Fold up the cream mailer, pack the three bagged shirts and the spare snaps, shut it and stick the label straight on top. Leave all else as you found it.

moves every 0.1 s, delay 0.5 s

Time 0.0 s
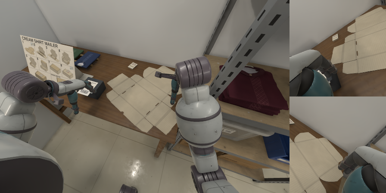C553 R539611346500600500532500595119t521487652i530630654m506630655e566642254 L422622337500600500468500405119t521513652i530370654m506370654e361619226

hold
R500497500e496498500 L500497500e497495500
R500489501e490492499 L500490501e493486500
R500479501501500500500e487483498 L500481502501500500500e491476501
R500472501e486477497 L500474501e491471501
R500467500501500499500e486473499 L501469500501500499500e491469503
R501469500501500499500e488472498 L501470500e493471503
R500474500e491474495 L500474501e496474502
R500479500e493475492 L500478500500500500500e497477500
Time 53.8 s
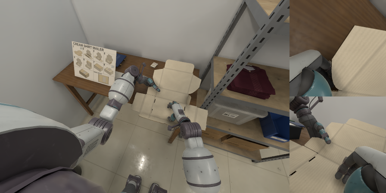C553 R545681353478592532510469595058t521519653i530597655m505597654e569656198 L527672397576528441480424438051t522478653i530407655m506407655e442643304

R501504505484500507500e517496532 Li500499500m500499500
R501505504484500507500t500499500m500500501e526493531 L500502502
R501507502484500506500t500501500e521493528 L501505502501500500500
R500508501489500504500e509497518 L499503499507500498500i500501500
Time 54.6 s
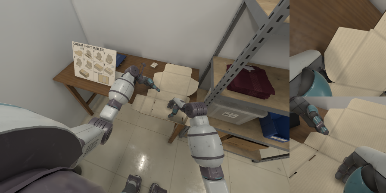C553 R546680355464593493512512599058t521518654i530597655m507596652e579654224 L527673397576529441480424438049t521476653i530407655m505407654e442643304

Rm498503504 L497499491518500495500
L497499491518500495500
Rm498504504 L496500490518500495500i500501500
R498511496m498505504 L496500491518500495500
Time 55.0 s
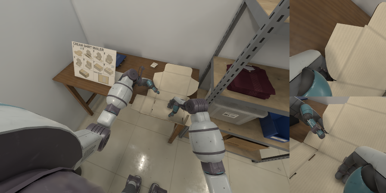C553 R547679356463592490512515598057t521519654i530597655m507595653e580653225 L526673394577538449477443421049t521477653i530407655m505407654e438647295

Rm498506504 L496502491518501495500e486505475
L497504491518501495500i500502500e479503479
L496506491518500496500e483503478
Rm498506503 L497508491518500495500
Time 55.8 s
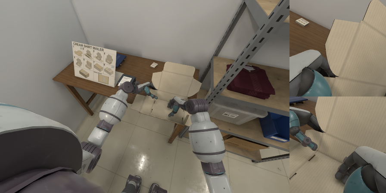C553 R547679355463593491512514598057t521519654i530597655m506595654e580653225 L523675387582550472472492404050t521477653i530406655m505407654e429653273

L498510494518501495500i500506499e493500488
L498511495517500495500e494500491
R499508497t500499500i500501500m498510504 L498512496516500495500e500501492
R499488497t500495500i500505500m498515503 L499510498511500497500i500503500e503502495
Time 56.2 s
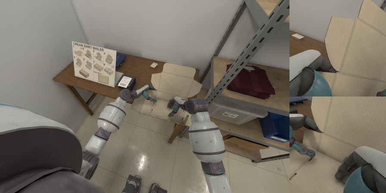C553 R546679356463592491512515598057t521519654i530597655m506595654e580653225 L522678385584551483471516406050t521477653i530405655m505407654e429655264

R499466497498501501500t500492500i500508500m498519502 L501508499t495498500m500501500
R500449500503503500500t500490500i500510500m499516499 Lt493496500i500505500m500502500
R503445499508505499500t500491500i500508500m501503498
R512455491512508499500i500505500m502496498 Lt493499500
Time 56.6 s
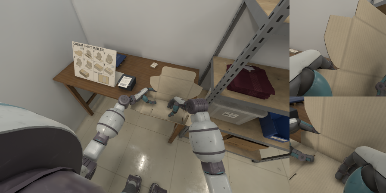C553 R546679355463592490512516598059t521519654i530597655m505598655e580653226 L521681384588548496473542414047t528474653i530406654m505407654e427655260

R524465482515510498500 Lt494503501i500503500
R534480475516511498500 Lt494505501i500502500m500499500
R539491471517511498500 Lt494506501i500501500
R542500469517511497500 Lt494507500
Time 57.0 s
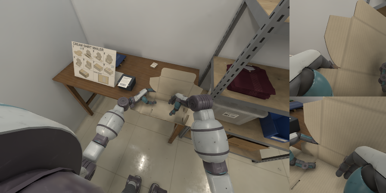C553 R547659353463593498517509598084t521507654i530609655m504614655e581653226 L520681383588547497473544414041t528469652i530406655m505409654e427655259

R543502469517511497500
R543503470517511497500 Li500501500
R543503470518511497500 Lt494507501m500499500
R543504470518511497500 Lt494507501
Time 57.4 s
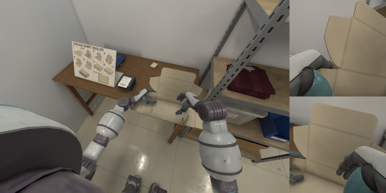C553 R561651345467591524532486594084t521506654i530610655m506611654e582654206 L520681383588547497473544414041t528468653i530405655m505408654e427655259

R542506471518511496500
R537518475518511496500
R529533480518512497500 Lt494508501
R517546487517512497500
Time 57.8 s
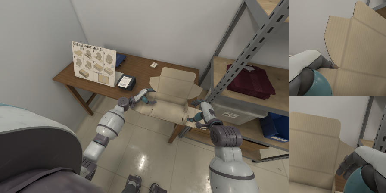C553 R576652335475585546543467584084t521506654i530610655m506611654e578650178 L520681383588547497473544414042t527469652i530405655m505408654e427655259

R506553495517512497500
R500557498518512496500
R498555499517511497500
R497536498510507498500
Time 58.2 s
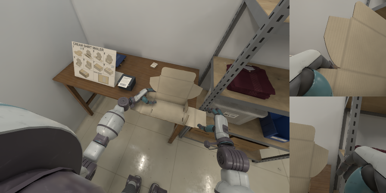C553 R592657326486571569553447566084t521506654i530610655m506611654e565646160 L520681383588547497473544414043t527469652i530405655m505407654e427655259

R499515500504503499500
hold
hold
R502506500
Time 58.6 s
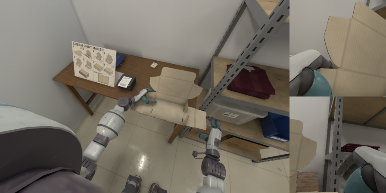C553 R595678325501553585559431542084t521506654i530610655m506611654e542648163 L521681383588547497473544414043t528469652i530405655m505407654e427655259

R505512504
R508510517
R510503529
R507495524
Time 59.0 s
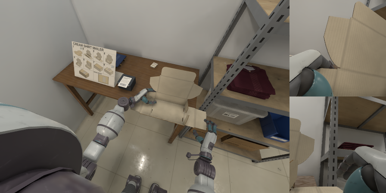C553 R594681325504550587559429538084t521506654i530610655m506611654e539649166 L520681383588547497473544414043t528469652i530405655m505407654e427655259

R503489510
R500478500
R500468499i500501500
R498464501
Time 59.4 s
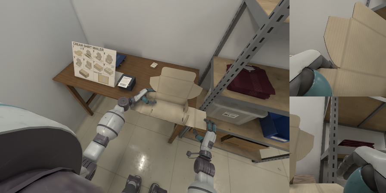C553 R598684333504550587559429538084t521506654i530610655m506611654e541651172 L521681383588547497473544414043t528469652i530405655m505407654e427655259

R495465503t501500500
R495478503
R497491501
Rt502502500
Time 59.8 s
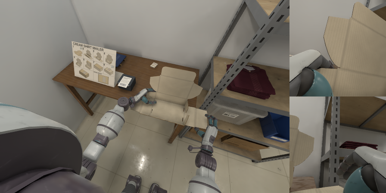C553 R598674334504550587559429539085t521505654i530610655m506611654e541652173 L520681383588547497473544414043t528469652i530404655m505407654e427655259

R500501500500500501500e504500499
R500501501e505500498
hold
hold
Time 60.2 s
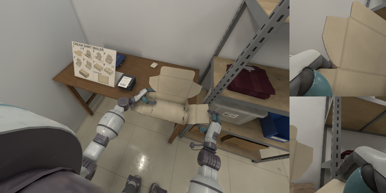C553 R596667334504550587559429538086t520504653i530611655m506611654e539651172 L521681383588547497473544414043t528470652i530404655m505407654e427655259

hold
Rt502502500e503500500
hold
hold
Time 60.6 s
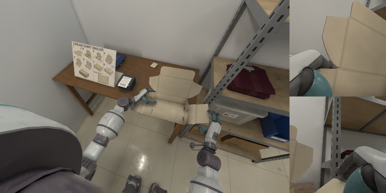C553 R596667334503550587560429538085t521505653i530611655m506611654e540651172 L520681383588547497473544414043t528470652i530404655m505407654e427655259

Rt502501500e504499498
R500500500
hold
Re503500498
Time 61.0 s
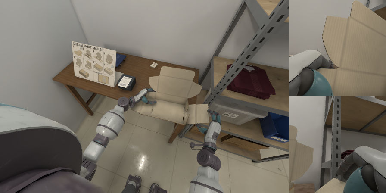C553 R596667334503550587559429538085t521505653i530611655m506611654e541651171 L520681383588547497473544414043t528470652i530404655m505407654e427655259

hold
Re507500498
hold
Re510499497
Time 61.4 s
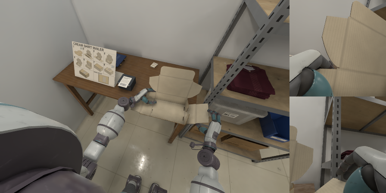C553 R596667335503550587560429538085t522506653i530611655m506611654e543651171 L521681384588547497473544414043t528470652i530405655m505407654e427655260

Rt501500500e512498495
Re515498495
Re518498495
Re522497494
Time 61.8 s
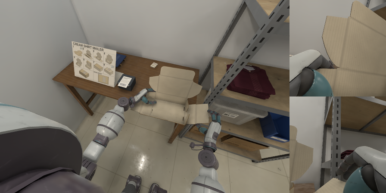C553 R596667334503550587560429539085t522506653i530611655m506611654e546651169 L520681383588547497473544414043t528470652i530404655m505407654e427655259

Rt501501501e528496494
Re534494494
R497495503t501499501i500502500m500503500e522497497
R490483508500501501500t501497500i500503500e505501504
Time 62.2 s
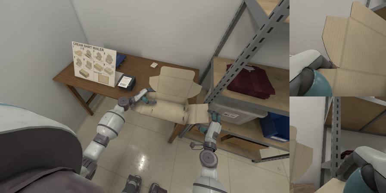C553 R596667335503550587560430538085t522505653i530611655m506611654e553650168 L521681383588547497473544414043t528470652i530405655m505407654e427655259

R480481513e489505509
R471487517t501498500e487506513
R467501517500498498500t501502500i500497500m500497500e495505512
R469509514500495493500i500498500m500499500e505503510
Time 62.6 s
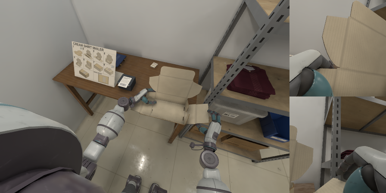C553 R595665335503550587560430538088t521504654i530612655m506612654e564648165 L520681383588547497473544414043t528469652i530405655m505407654e426655259

R476512510499495491500t501511501i500493501m500496500e509502506
R487507505500497494500t501521499i500487500m500493499e507501504
Rt502521499i500486500m500492499e504500501
Rt501492499i500505499m500502500
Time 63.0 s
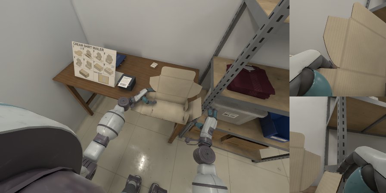C553 R586661341503550587559429539090t521503654i530613655m506613654e562650170 L521681383588547497473544414044t528470652i530404655m505407654e427655260

Rt501481500
Rt501478500
Rt501485499i500503500
hold
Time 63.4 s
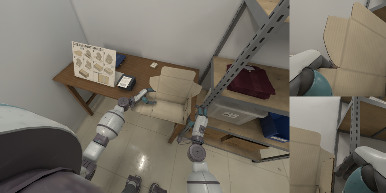C553 R579664343504550587551424541060t521522653i530600655m506605654e564650171 L520681383588547497473544414043t528470652i530404655m505407654e427655259

R499501501t502494499 Lt493507501
R497500503498497495500t503496499 L501508498t494500500i500506499m500502499
R494499505497493489500t503498499 L500512497t495490498i499512498m501506499
R493499507496490485500t504499500 L500512497t496481495i499518496m501508498
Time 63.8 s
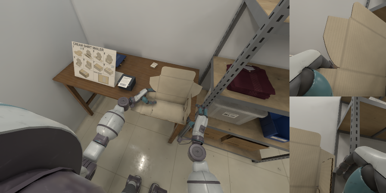C553 R580664343504550587551424541088t520502653i530610654m506610654e564650171 L521681383588547497473544414044t528470652i530404655m505407654e427655259

R493499508496490484500t504500500 L501510499t494485496i499516497
R493498509496490484500t503501501 Li500515497m500506499
R492498508496490483500t503502501 Lt495504502i500508499m500503500
R492499507496489483500t502504501e526496507 Lt495508504i500504500m500502501
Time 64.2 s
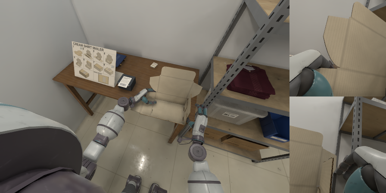C553 R579664344504551586543422545089t520501652i530610655m506610654e567650172 L521682383588547496473544414038t529466652i530406654m506410654e427655259

R492499507496489484500t500504500e542491508 Lt495510504i500502501
R494501501497489488500t500507500i500497500m500499500e512498502 Lt495511504i501501501m500500501
R496502491499489492500t499507500e463507493 Lt495512504
R495505481501488495500e449508487 L500506497m500501501
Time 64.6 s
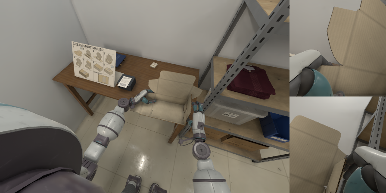C553 R576663346504555583516418554089t522501653i530610655m506610654e573650174 L520683383588547497473544414013t527451648i529417653m506418652e428656259

R495501477503486495500t499501500i501499500e466502487 Lt494512504i500501500
R496504474502485494500e490496485
R497506476500491498500t500495500i501504500m500503500e502493482
R496506481496499503500t500498500i501500500m500499500e511490480 Lt494510502
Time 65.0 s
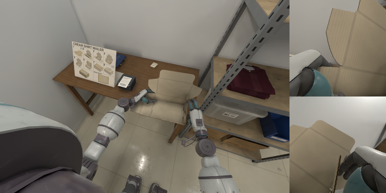C553 R573664346502558581493419558082t522508653i529609654m506610654e575649174 L520683383588547497473544414015t527452649i530417654m506418653e426656258

R494507484493504505500t500496500i501503500m500502500e519488479 Lt494510502
R494505486493506505500t500494500i501506500m500505500e527485480
R493506491495507507500t500491500i501511500m500509500e515490485 Lt494510502
R493502499498508510500t500489500i502512500m500511500e491499495
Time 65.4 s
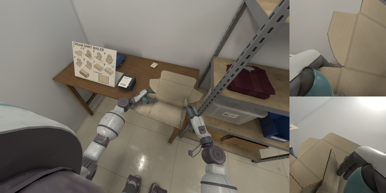C553 R571665335492556582479418553084t521507653i529611654m506611654e566649168 L520683383588547497473544414016t528454651i530417654m506419654e427655259

R491502503500510511500t500490500i502512499m500511500e473505500
R491500505500510511500t500493500i502508499e467507502
R491501505500510511500i501506499e464506502
R492500506501510511500e462506504
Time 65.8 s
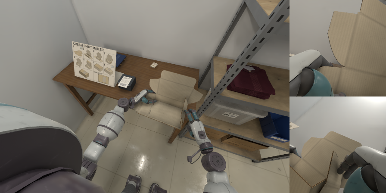C553 R568667331493561579491421561099t521499653i529620654m506617654e573644161 L520683383588547497473544415017t528455651i530417654m506419654e427656260

R495500505500508508500i501500500e473504504 Lt493511503
Ri501499500e489501501
R499501502500501501500t505502501i501498500e494501501
Rt506499500e495501501
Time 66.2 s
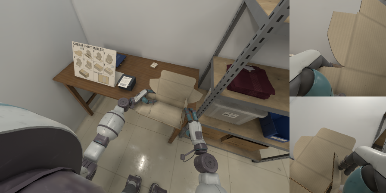C553 R565667331494560579510421561118t521490653i530631653m506626654e561646160 L520683383588547497473544414016t528455650i530417654m506419654e427656259

Rt505507502i500496501m500497500
Rt504515504i499491502m500494501
Rt504514504i499494502m500496501
Rt504509503i501500500m500499500
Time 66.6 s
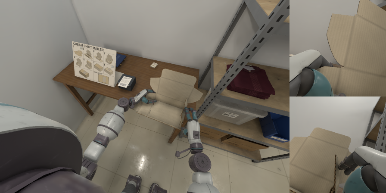C553 R564667333495560580519422560119t517487652i530627654m506626654e554647161 L520683383588547497473544415017t528456651i530417654m506419654e427656259

R499501502t504501501i501504499m500502500
R510501495499502502500t504499500i501504499
R524501485497503505500t504496500i501505499m500503500e544487484
R535499479497501510500t502491498i500508498m500506500e554482479
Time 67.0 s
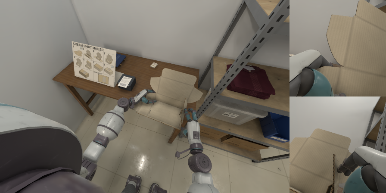C553 R564667332495560580518422560103t517497654i529617657m506622655e555647161 L520683383588547497473544414017t528455651i530417654m506419654e427656259

R538496479498499515500t501494499i500504499m500503500e543482481
R532496484498497517500t500494498i500506498m500505499e539483486
R525495490498496517500t500497499i500502499m500501499e546482492
R516498500496494516500t500495499i500504499m500504499e563480503
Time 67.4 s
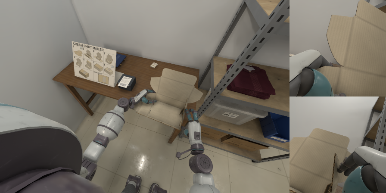C553 R571667328494562578523424561110t521494654i530624655m506625655e563645158 L521683383588547497473544414017t529455651i530417654m506419654e428656259

R507501509494493516500t500495498i500505498m500501499e577476515
R502502515492493515500t501500500i500504499m500501500e583472526
R501502516491492515500t500499499i501504498
R499503516491492515500t500497499i501505498m500503499
